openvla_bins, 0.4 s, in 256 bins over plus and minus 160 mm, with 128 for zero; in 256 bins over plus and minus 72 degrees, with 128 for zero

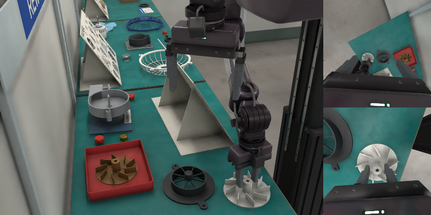R 242 206 1006, 4 86 51, 92 -23 32, 40. L 80 -36 666, 4 86 50, -94 -14 32, 110. Base. Camera 1514, -4 -86 -50

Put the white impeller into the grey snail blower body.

128 129 128 127 128 128 1 128 128 128 128 128 128 255 128 128 128
